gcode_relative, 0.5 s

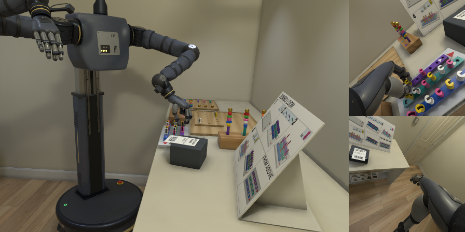R 415 -400 351, 0 0 -100, 98 -18 0, 96, tips 15 -30 113, 21 123 113, 4 124 114, -13 124 110, -29 118 91. L 525 127 58, 7 1 -100, -84 -54 -7, 10, tips 15 -35 125, 24 -60 125, 6 -61 125, -10 -43 56, -22 -42 51. Base. Camera 1311 -760 410, -66 70 -26, 72 69 4

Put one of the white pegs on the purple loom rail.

T2 G91 G1 X0.7 Y1.3 Z6.8 A0.0 B0.0 C0.0 S18.3
T2 M100 (thumb) -0.2 4.9 -0.1
T2 M100 (index) 0.0 -2.7 0.0
T2 M100 (middle) 1.0 -2.2 0.0
T2 M100 (ring) 0.2 2.1 7.0
T2 M100 (little) 0.7 4.2 4.9
